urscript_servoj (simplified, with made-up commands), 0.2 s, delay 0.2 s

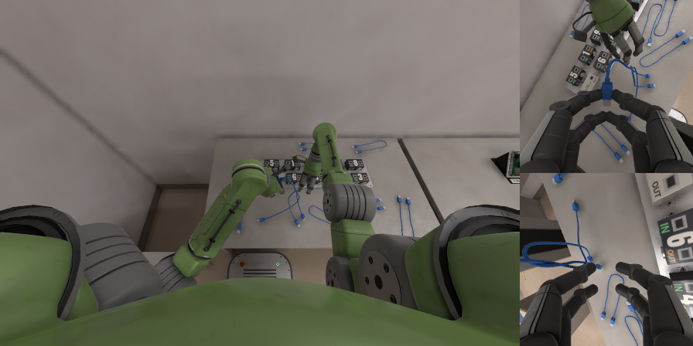R joints 6 -3 83 1 60 -138 67, 428 -202 139, -44 17 -88, 83 -29 -47, 27, tips 18 -22 147, 18 21 146, -18 21 146, -18 -21 146. L joints -39 -53 84 87 34 -107 98, 385 -53 270, 38 -31 -87, -87 -45 -21, 9, tips 19 13 146, 18 -12 146, -18 -5 145, -18 5 145. Torso joints 822. Base. Head 0 60. Camera 99 -1 852, 49 0 -87, 0 -100 0
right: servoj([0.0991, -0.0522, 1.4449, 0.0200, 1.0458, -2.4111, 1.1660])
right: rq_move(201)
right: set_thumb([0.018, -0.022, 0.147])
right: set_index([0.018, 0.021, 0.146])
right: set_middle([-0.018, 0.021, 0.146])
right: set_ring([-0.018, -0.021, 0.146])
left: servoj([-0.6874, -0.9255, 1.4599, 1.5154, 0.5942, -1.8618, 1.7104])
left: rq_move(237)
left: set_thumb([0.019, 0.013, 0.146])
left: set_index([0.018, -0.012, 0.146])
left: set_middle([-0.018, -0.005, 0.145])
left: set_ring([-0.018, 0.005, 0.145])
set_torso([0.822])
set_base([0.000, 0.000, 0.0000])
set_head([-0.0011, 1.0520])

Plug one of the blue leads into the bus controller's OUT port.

right: servoj([0.0990, -0.0527, 1.4488, 0.0190, 1.0486, -2.4151, 1.1690])
right: rq_move(200)
right: set_thumb([0.018, -0.022, 0.146])
left: servoj([-0.6635, -0.9221, 1.3611, 1.8506, 0.6302, -1.8283, 1.6830])
left: rq_move(255)
left: set_thumb([0.018, -0.007, 0.136])
left: set_index([0.018, 0.015, 0.131])
left: set_middle([-0.018, 0.019, 0.130])
left: set_ring([-0.018, -0.019, 0.130])
set_torso([0.821])
set_base([0.000, 0.000, -0.0001])
set_head([-0.0032, 1.0525])
